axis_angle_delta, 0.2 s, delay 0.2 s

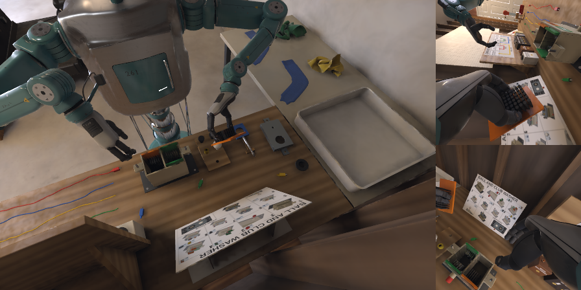R 434 -119 341, -14 28 -95, 99 12 -11, 44, tips 15 19 124, 21 77 126, 4 78 125. L 469 183 269, 70 -2 -72, -23 94 -26, 42, tips 16 -18 124, 22 -74 125, 5 -75 125. Base. Camera 831 3 863, -47 21 -86, 40 92 0

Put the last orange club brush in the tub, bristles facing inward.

right position: 0.0 2.6 0.9; rotation: -0.65 -0.21 -0.73 11.4; gripper: 4.0; thumb: 0.0 0.1 0.0; index: 0.0 -0.3 0.0; middle: 0.0 -0.3 0.0
left position: -2.4 -8.4 -1.4; rotation: 0.34 -0.75 -0.56 17.2; gripper: 2.7; thumb: 0.4 -3.5 -1.1; index: -0.1 2.3 -0.7; middle: 0.0 1.3 -0.4
base: 0.0 0.0 0.0
